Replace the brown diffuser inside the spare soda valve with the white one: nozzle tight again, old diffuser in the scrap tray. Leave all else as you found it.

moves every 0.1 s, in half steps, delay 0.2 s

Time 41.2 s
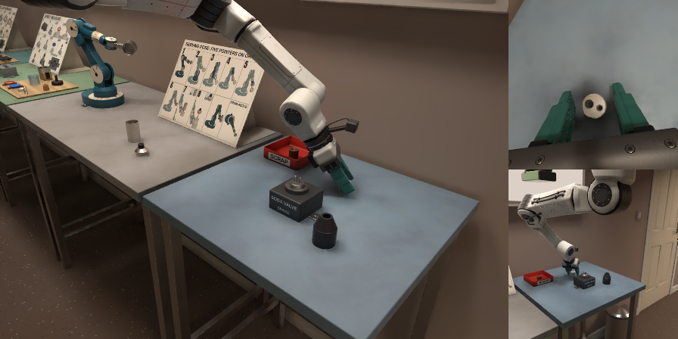C527 R561619460557581489482500402050e472515492

R500498500
R500500500500500500460
R500500500
hold
hold
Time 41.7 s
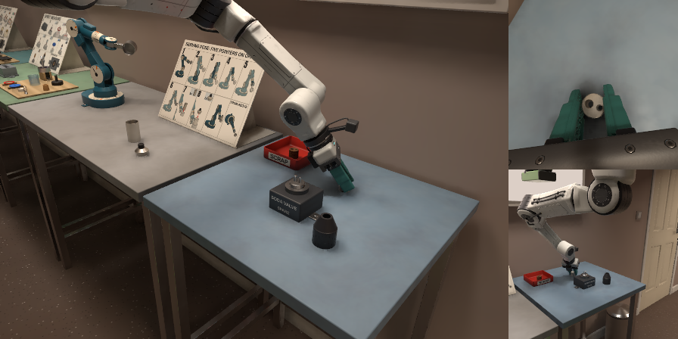C527 R561619460557581489482500402027e472515492

R500496500
R500472500
R500444500500496500500
R496418499500490500500
R487406493500484503500
R472426483500466503500e461492521
R458454477500448503500e463536514
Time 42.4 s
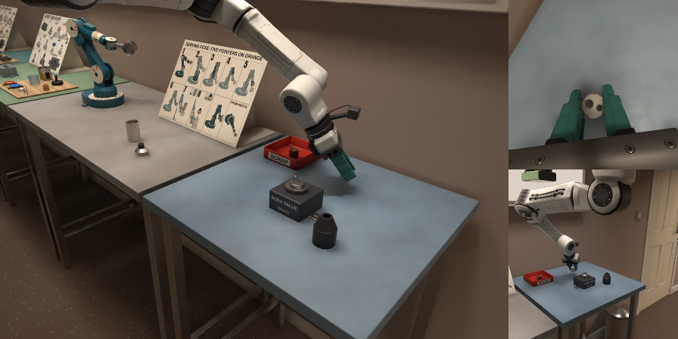C527 R560606460558581492487500401027e468505496

R451466475501434501500e479552504
R447468474503426500500e507544490
R444476471501424499500
R441482468501424499500
R438492468501424501500
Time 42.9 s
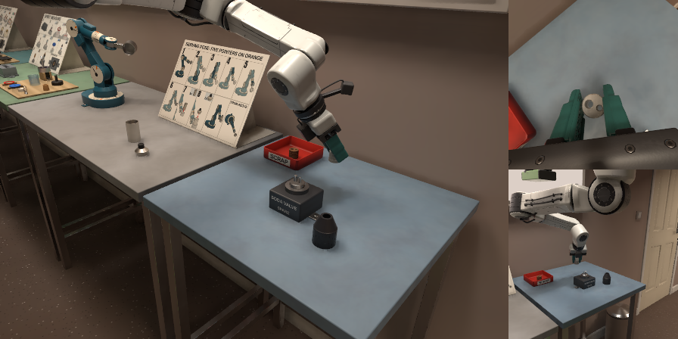C527 R548594454553582522538500408027e465515496

R435498465501424501500
R435502465501426501500e550548454
R438504465501430501500e560518453
R451510472503444500500e557498458
R468520481503462500500e543496467
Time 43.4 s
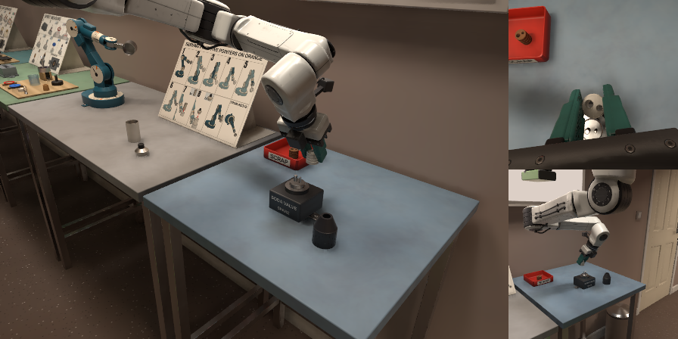C527 R532592445528582550588499452027e477526486

R483520491501480501500e523500481
Re510496493
R497502500
hold
hold
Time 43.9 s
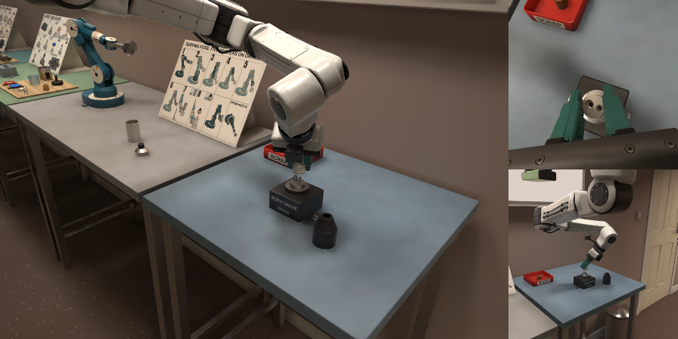C527 R526595442515581557597500474027e483525481

R499506499
R499512501499500501500e503494500
R499514501e509486497
R500512500e510486496
R499514499e509492494
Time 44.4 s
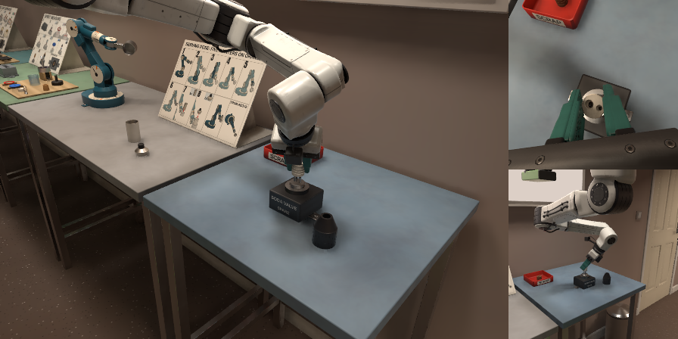C527 R526597442515581556597500474027e484524481

R500514500e509492494
R500514500e510488496
R500516500e511492492
R500512500e507494496
R500504500
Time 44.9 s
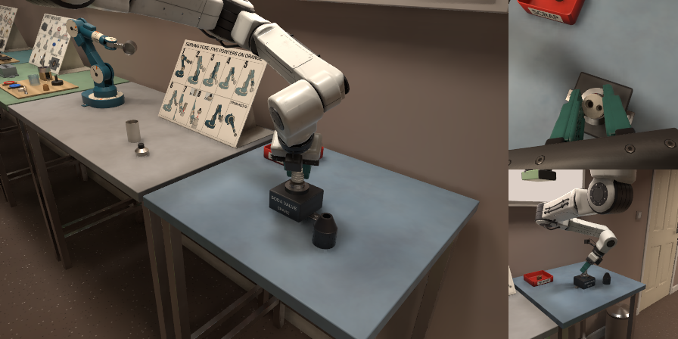C527 R526601442515581556597500474027e486521480

hold
hold
R500504500500500500519
hold
hold
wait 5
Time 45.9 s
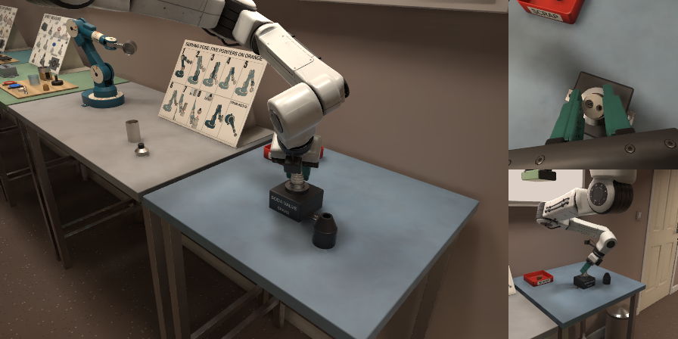C527 R526601442515581556597500474027e487521479

hold
hold
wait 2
R499484499493478487503
R499466499486454471508e486492517
R500454497481436460500e493472515
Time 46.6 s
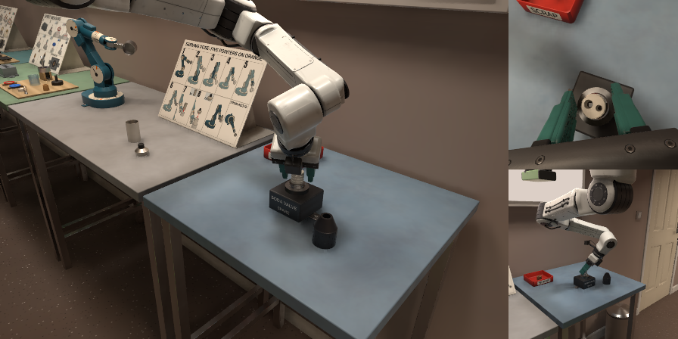C527 R526601442515581556597499476046e486522480

R502452493479426456510e498464513
R505462482477422456500e501472507
R509476472474420459503e499498501
R510490462471418461500e496520499
R512500455469416466503e500524494
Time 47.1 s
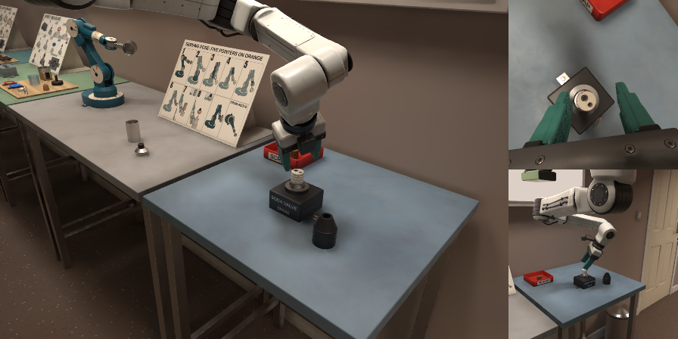C527 R527591440513586549585465539060e485516483

R515504452469414468500e500536489
R515506449469412471503e493556487
R513506451472412474500e500540486
R515506452472412477503e502534484
R516506451473410481500e497546480
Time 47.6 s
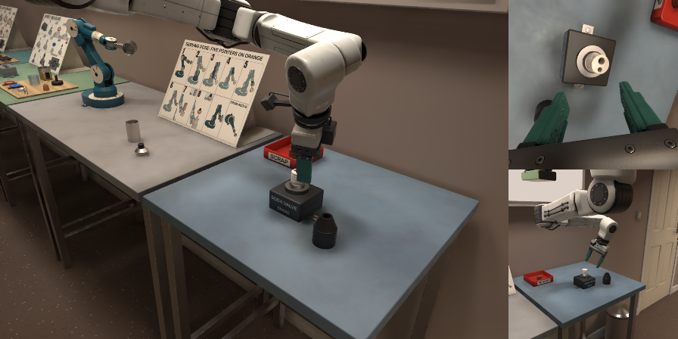C527 R530591428508595532518468593066e485526480

R513506451473408484503e493558476
R513506451475408488500e493558473
R512510455478408491500e492558472
R512518461480408494500e496538479
R510524468482408495503e493532482
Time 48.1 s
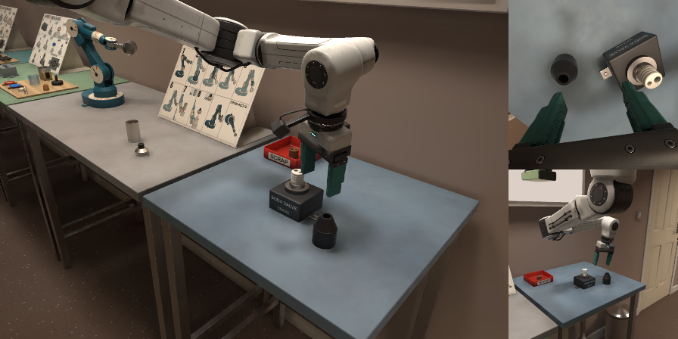C527 R534593415503599513438492578072e484540473

R507532476486410497500e486542480
R503536483489416500500e479552478
R502534490493436501500e480542483
R501526496497456500500
R499514499499478499500
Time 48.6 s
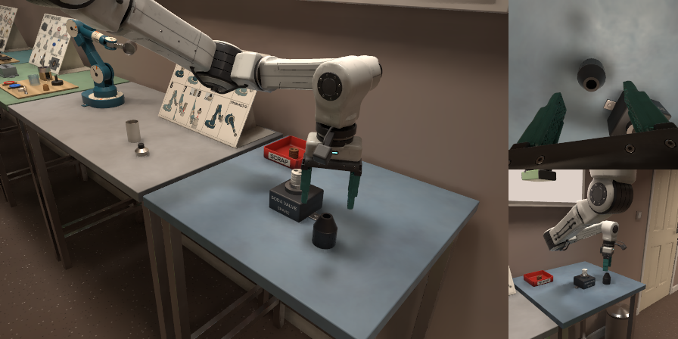C527 R536601408500600501400499510075e480551468

hold
hold
hold
R501522499
R501544499500500500495
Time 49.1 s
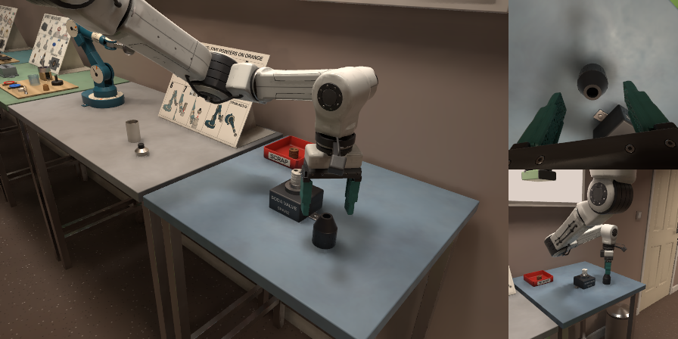C527 R536603408500600500400500495075e479553467

R500558500
R500558500501502499491e490518493
R500554500e493514493
R500542500500500500500e493512493
R500524500
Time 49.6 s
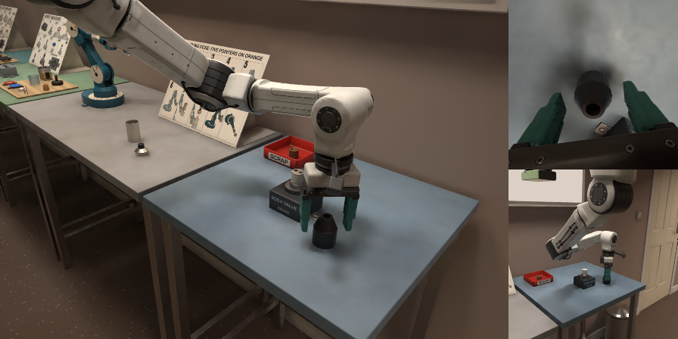C527 R536616407500600500400500496069e477557465

hold
hold
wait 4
R500500500500500500492
hold
hold
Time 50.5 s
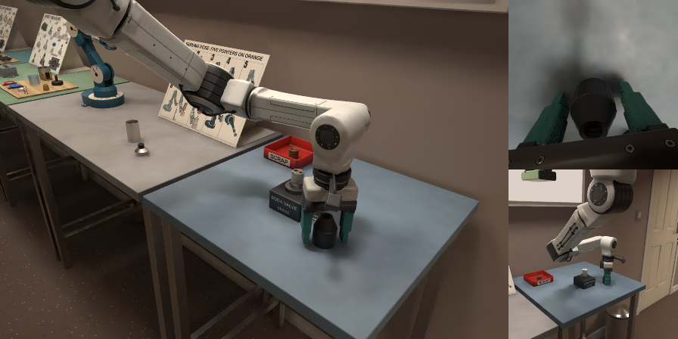C527 R536620407500600500400500496066e476558464

hold
R500500500500500500460
R500500500500500500460
R500500500500500500460
R500500500500500500490
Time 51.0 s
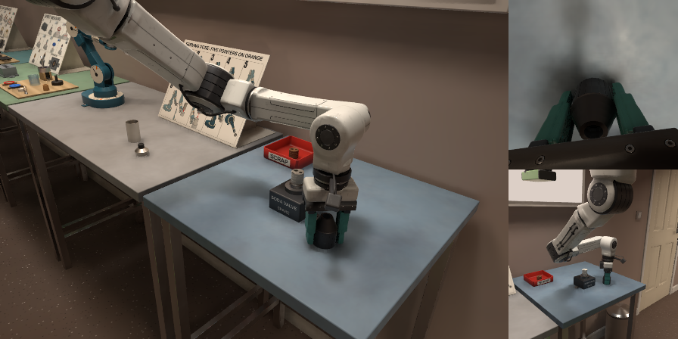C527 R536620408500600500400500496047e476558464

R500494500500498500490
R500472500500492500490
R500444500500484500500
R499410501500474500500e514476512
R497388506500466500500e518470516
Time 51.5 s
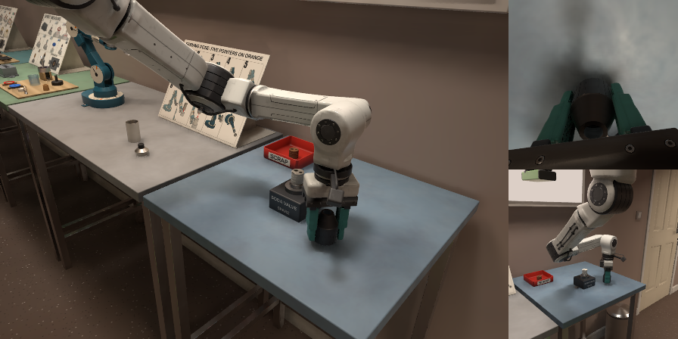C527 R536614408500600500401500490046e476558465

R490390527500458500500e504474524
R479408553501450501500e483484534
R472442583501448501500e455496543
R466476600500452500500e433510546
R464496604500456500500e422516543
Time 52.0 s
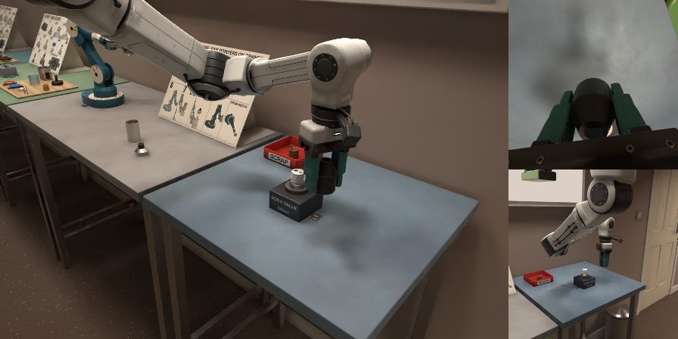C527 R533590418500600500412500452046e474552472

R465502598501460501500e426514536
R476516570501470501500e442514520
R487528541500482500500e462514506
R494520517
hold
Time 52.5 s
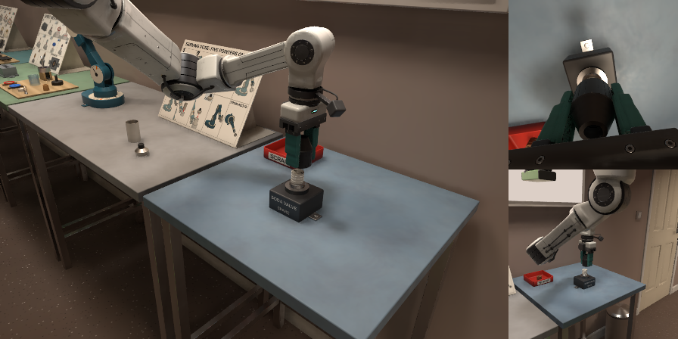C527 R526593439500600500431500427046e457557480

R500500500
hold
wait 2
R500510497500488500500
R500522494500474503500
R499530496500462503500
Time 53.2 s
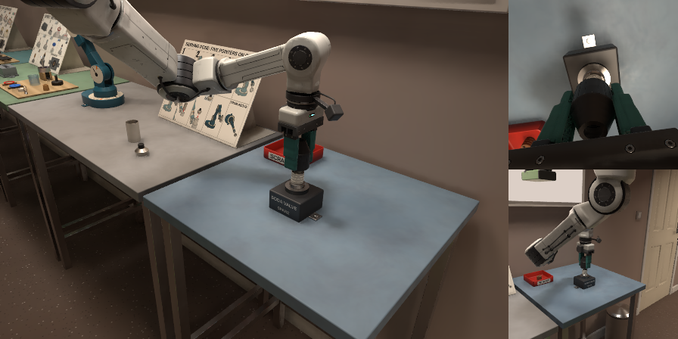C527 R525594440500600500434500425046e456558479

R499532499500456500500e484542466
R499528501501462499500e481550454
R500522500501474499500e484546454
R501518499500488500500e491528470
R500514500500496500500
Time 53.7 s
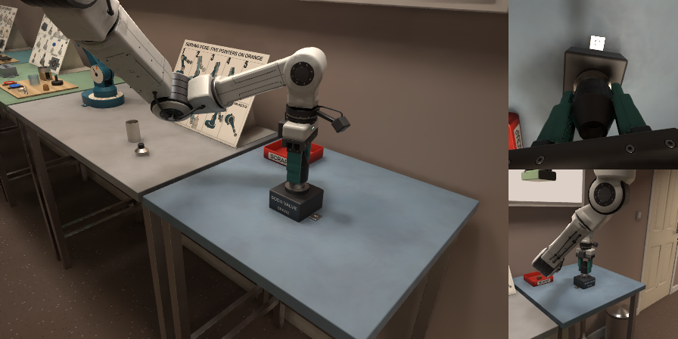C527 R525602439500600500461500408046e452568470

R500508500
hold
hold
R500502497500530500500
R500502497500564500500
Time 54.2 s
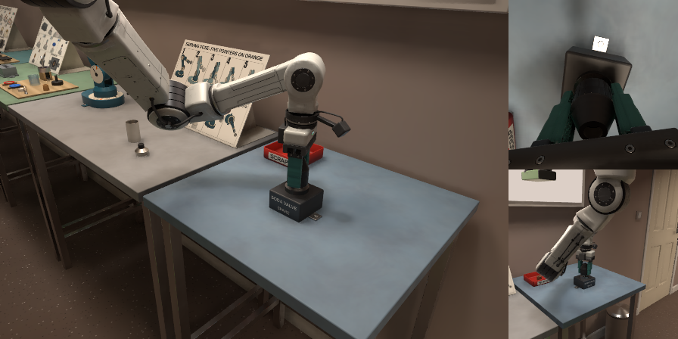C527 R525604439500600500463500407046e451570468

R500502497500592500500e506466538
R500502497500608500500e513444557
R500502497500614500500e517430561
R500502497500614500500
R500502497500614500500e516446537
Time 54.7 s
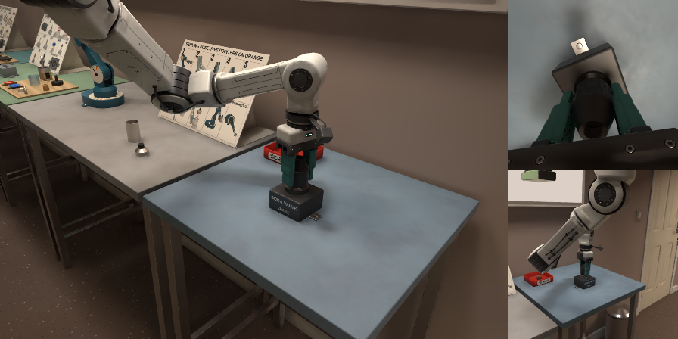C527 R525604439500600500407500463046e454559479

R500502497500616500500
R500502497500616500500
R500502497500616500500e518454524
R500502497500614500500
R500502497500614500500
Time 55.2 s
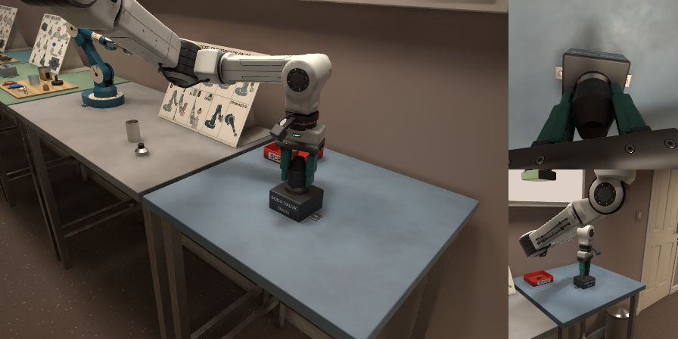C527 R525604439500600500422500562046e458546487

R500502497500614500500
R500502497500616500500
R500502497500616500500
R500502497500614500500
R500502497500614500500
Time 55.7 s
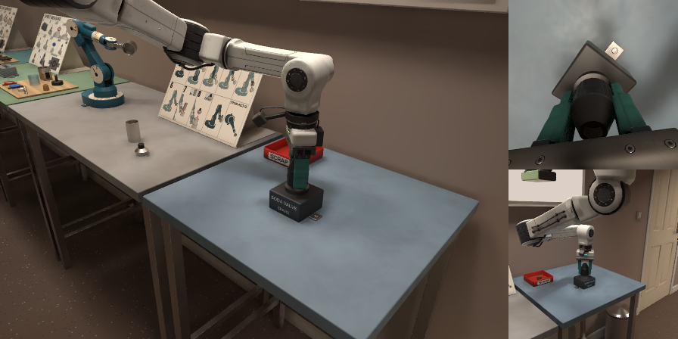C527 R525604439500600500515500599046e461536491

R500502497500614500500e518460507
R500502497500614500500
R500502497500614500500
R500502497500616500500e517466503
R500502497500616500500
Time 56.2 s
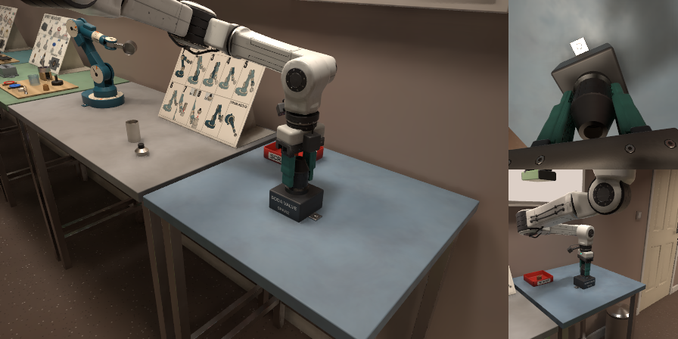C527 R525604439500600500593500537046e465527493

R500502497500614500500
R500502497500614500500e514474500
R500502497500616500500
R500502497500616500500e513476499
R500502497500614500500
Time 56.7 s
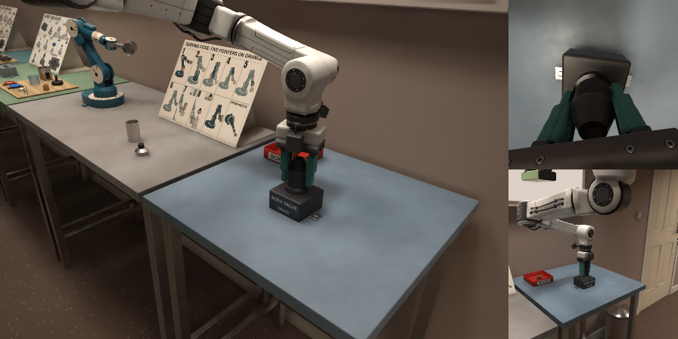C527 R525604439500600500578500438046e469519493

R500502497500614500500e514474497
R500502497500614500500
R500502497500612500500e516470496
R500502497500598500500e518470493
R500502497500578500500
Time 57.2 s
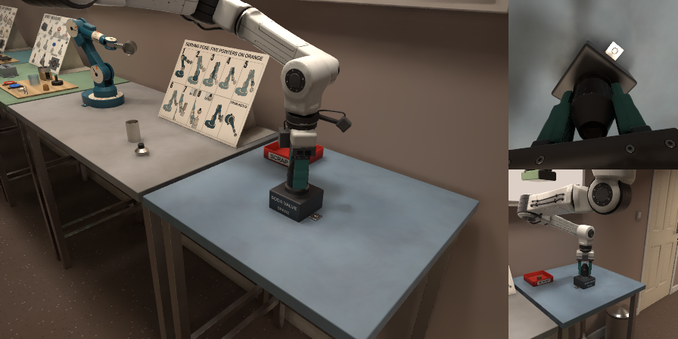C527 R525604440500600500486500401046e472512493

R500502497500546500500
R500502497500518500500
hold
hold
R500502497500498500514
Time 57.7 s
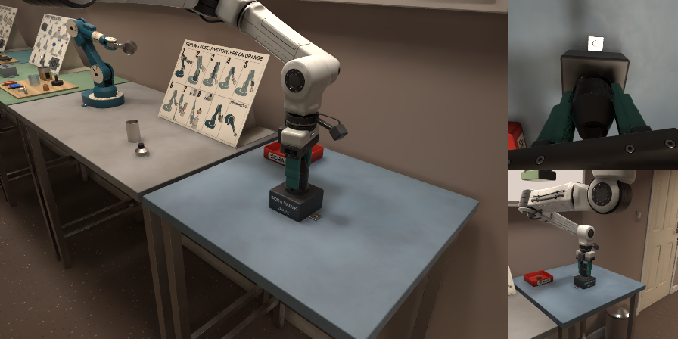C527 R525605440500600500450500413046e474509492

R500502497500498500510
hold
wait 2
R500500500500500500500
R500500500500496500500
R500498500500470500500e500500500
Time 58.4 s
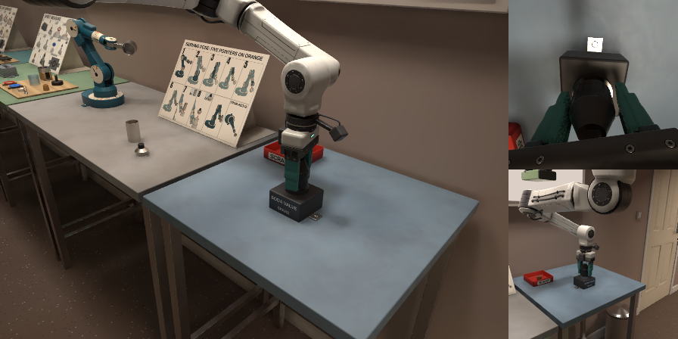C527 R525605439500600500451500413056e474510492

R500498500500438500500
R500498500500412500500
R499500499500396500500e491516503
R500500500500388500500
R500500500500386500500e493516501
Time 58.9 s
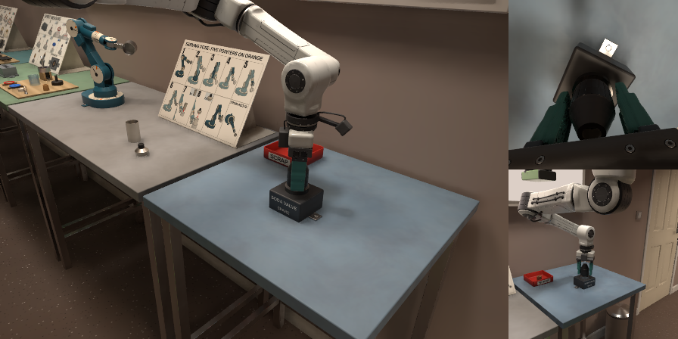C527 R525605439500600500508500400056e472512493

R499500501500386500500
R499500499500386500500
R500500500500386500500e489526500
R500500500501386501500
R500498500501386501500e492520500
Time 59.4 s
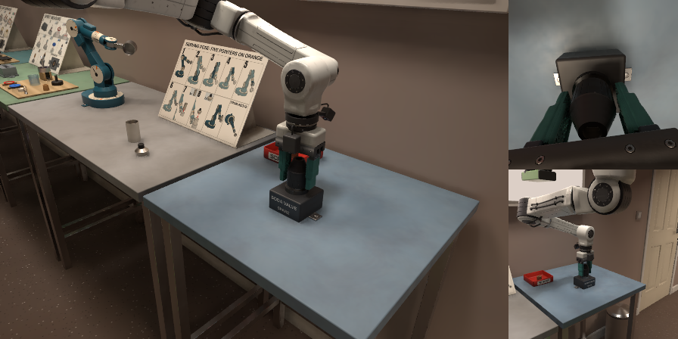C527 R525605439500600499590500457056e469518493

R499500499500386500500
R501498499501386499500
R500500500501386501500e489530497
R500500500500386500500
R500500500500386500500e486530497
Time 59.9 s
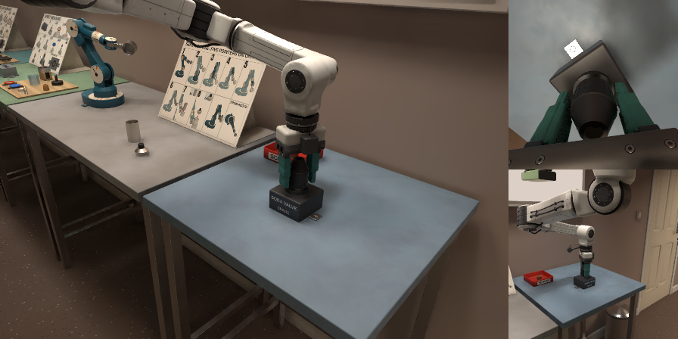C527 R525605439499600500582500557056e466525493

R499500499500386500500
R500500500501386501500
R499500499500386500500e486536491
R500500500500384500500
R500498500500386500500
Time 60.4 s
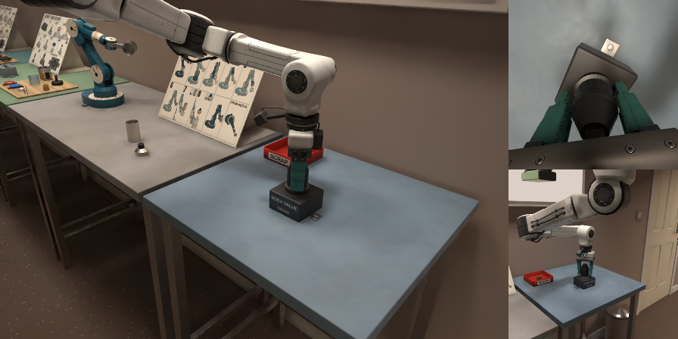C527 R525605439500600500492500600056e462535491

R500500500501386501500e486538486
R500500500501386501500
R500500500501386499500e485540481
R499500499501386499500
R500500500500386500500e486544477
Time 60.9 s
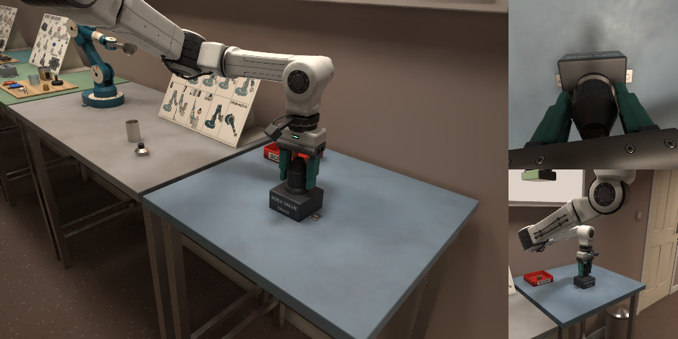C527 R525605439500600500409500542056e458546487

R500500500500386500500
R500498500500386500500e486544471
R499498499500386500500
R500500500501390501500e488542467
R500502500501410501500
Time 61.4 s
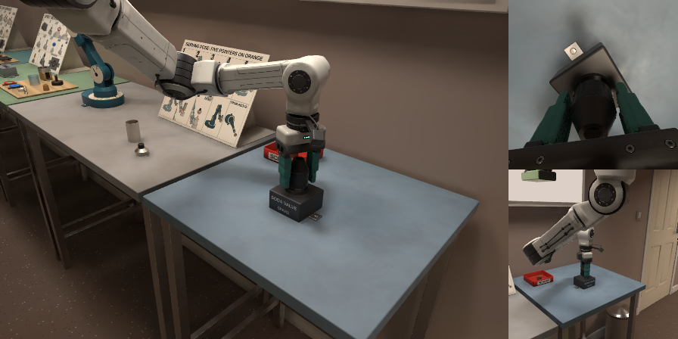C527 R525605439500600499418499442056e454558480

R500500500501432499500e491542462
R499500499501452499460e487556443
R499500499500476500460
R500500500500494500460
R500498503503500500460
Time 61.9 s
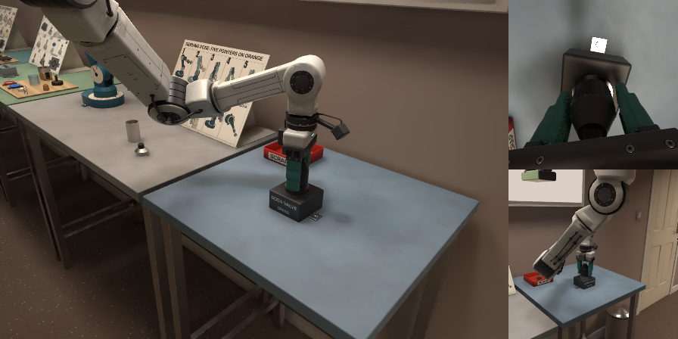C527 R525605439500600499463499407053e451569469

R499500499501500501490
R499500499500500500490
R499500499500502500490
hold
hold
R499500499500500500500
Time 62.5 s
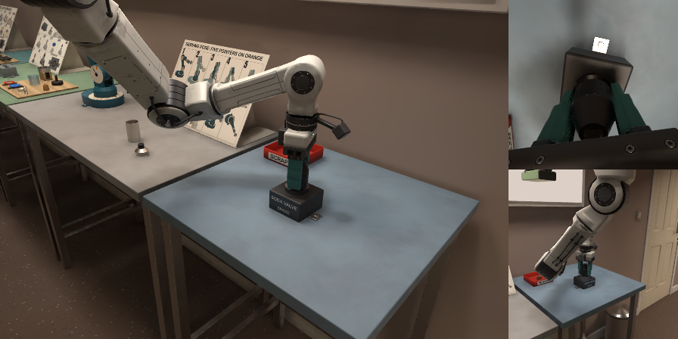C527 R525605439500600500463500407046e451569469

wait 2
R499500499500530500500
R499500499500564500500
R499500499500590500500
R499500499500606500500e511452545
R499500499500614500500e519430560
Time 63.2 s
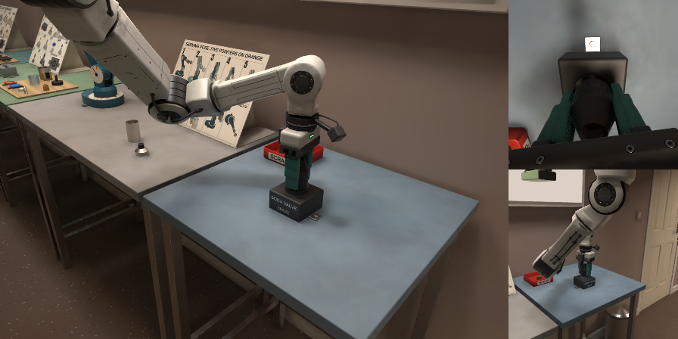C527 R525605439500600500430500428046e452566473

R499500499500616500500e520430555
R499500499500614500500
R499500499500614500500e518450530
R500500497500614500500
R500500497500614500500
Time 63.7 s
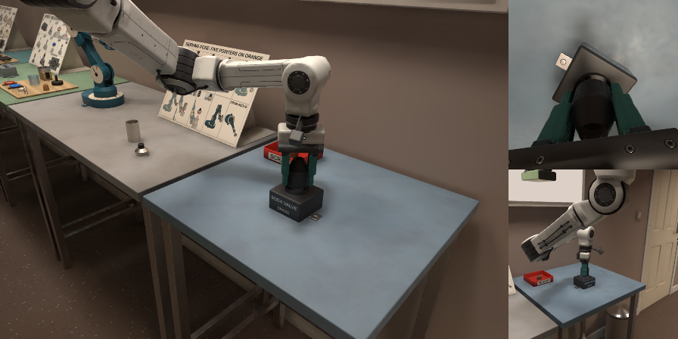C527 R525605439500600500403500525046e456550485

R500500497500614500500e517456520
R500498497500614500500e514464514
R500498497500614500500
R500498497500614500500
R500498497500616500500
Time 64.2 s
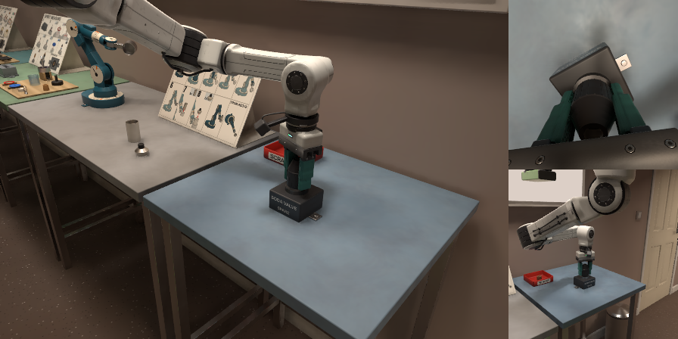C527 R525605439500600500473500596046e460540490

R500498497500616500500e518460510
R500498497500614500500
R500498497500614500500
R500498497500614500500e518464505
R501498496500614500500
